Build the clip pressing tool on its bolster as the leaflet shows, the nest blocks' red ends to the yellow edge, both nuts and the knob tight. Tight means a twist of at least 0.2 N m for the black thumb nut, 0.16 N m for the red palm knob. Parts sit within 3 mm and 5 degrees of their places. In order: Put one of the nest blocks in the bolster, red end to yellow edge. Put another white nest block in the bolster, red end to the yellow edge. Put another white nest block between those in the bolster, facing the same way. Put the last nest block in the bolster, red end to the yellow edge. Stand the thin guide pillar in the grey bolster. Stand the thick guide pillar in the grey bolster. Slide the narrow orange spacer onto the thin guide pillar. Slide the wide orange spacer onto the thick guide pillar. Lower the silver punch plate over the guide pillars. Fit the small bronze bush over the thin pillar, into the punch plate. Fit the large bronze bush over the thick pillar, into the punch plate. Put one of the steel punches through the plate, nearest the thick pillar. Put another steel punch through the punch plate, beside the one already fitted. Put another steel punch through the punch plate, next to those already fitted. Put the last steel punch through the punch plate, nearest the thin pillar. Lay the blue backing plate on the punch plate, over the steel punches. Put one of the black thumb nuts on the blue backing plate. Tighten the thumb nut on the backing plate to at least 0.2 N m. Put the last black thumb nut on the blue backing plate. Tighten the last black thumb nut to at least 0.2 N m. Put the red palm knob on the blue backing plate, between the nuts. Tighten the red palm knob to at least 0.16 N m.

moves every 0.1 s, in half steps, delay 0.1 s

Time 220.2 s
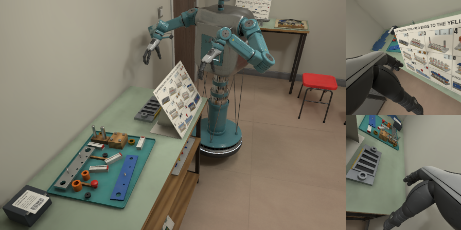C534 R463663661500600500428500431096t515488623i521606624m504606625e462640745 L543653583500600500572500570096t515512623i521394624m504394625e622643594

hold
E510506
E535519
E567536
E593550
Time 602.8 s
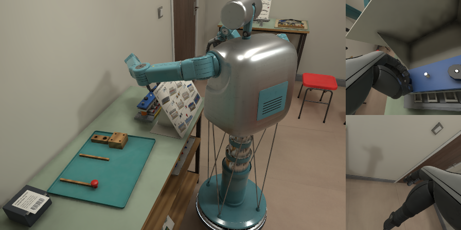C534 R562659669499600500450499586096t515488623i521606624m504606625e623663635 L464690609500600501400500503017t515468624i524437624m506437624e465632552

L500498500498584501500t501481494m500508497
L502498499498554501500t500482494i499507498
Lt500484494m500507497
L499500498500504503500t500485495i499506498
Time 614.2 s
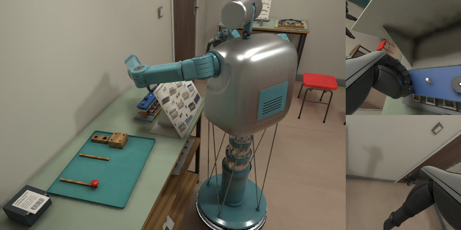C534 R562659669499600500450499586096t515488623i521606624m504606625e623663634 L464690609500600500405500469022t515472625i524435625m506435625e459633539

Lt500490497i500502499m500503498
Lt502475491i499508497m499510495
L500500500500502500500t504467487i498512495m499514494
L501500502500518500500t502475491i498510497m499511496
L501498502500536500500t502473490i498511496m500513495
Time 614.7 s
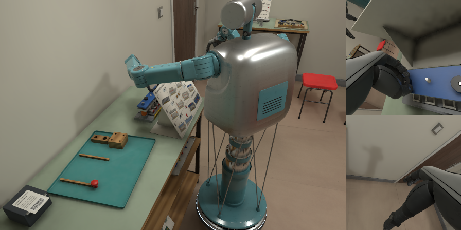C534 R562659669499600500450500586096t515488623i521606624m504606625e623663634 L464690609500600500405500469017t516469624i524438625m506437625e459633539

L503498500500544500500t502471488i498513496m500514494
L503500500500546500500t501469487i498514495e518488546
L500500500500546500500
L500498500500546500500t497471488i498513495m500511495
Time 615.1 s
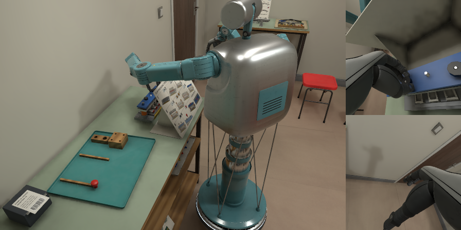C534 R562660669499600500450500586096t515488623i521606624m504606625e623663634 L464690609500600500400500498016t520469624i524437625m506438625e462632548

L502498499498546501500t495474489
L502498499500548503500t493477491i498512496m500510496
L502498499501548502500t491478492i498511497m500509496
L502498499500544500500t489479492i498510497
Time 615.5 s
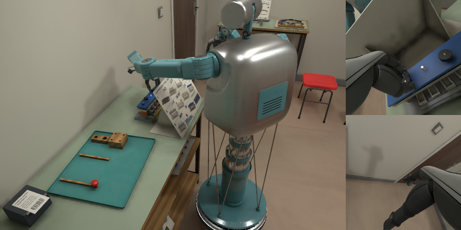C534 R562660669499600500450500586096t515488623i521606624m504606625e623663635 L464690609500600500405500531014t524467624i524437625m505439624e467631557

L500498500498528501500t488479491m501508496
Lt488480492m501506497
Lt488481492
Lt488480492
